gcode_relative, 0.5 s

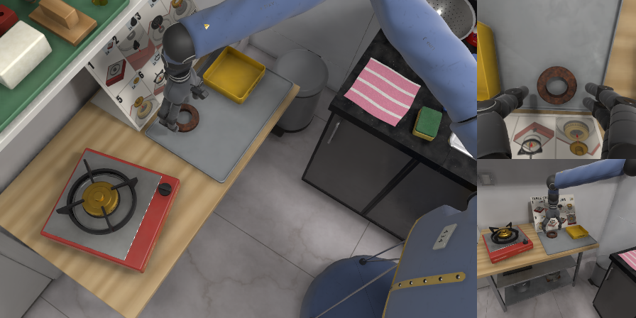R 897 -184 66, 0 1 -100, 14 99 1, 103, tips 0 -64 177, 15 62 178, -15 62 178. Base. Camera 502 388 1262, 14 -38 -91, -90 -43 4

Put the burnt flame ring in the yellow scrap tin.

G91 G1 X1.7 Y1.8 Z-13.3 A0.0 B0.0 C0.0 S104.2
